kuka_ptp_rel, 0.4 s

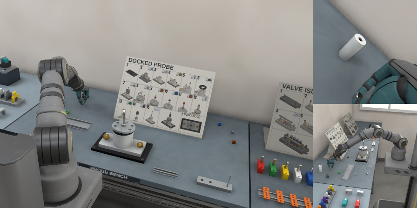R joints -30 58 -9 64 -28 32 59, 639 217 876, 0 0 -100, 98 -18 0, 1, tips 13 30 104, 13 50 105, 5 37 54. Torso joints 562. Base. Camera -496 -399 1592, 86 19 -48, 26 -96 9

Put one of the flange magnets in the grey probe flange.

PTP_REL {A1 2.94, A2 -11.33, A3 3.33, A4 1.58, A5 2.59, A6 7.78, A7 -8.55}
GRIP(0.0)
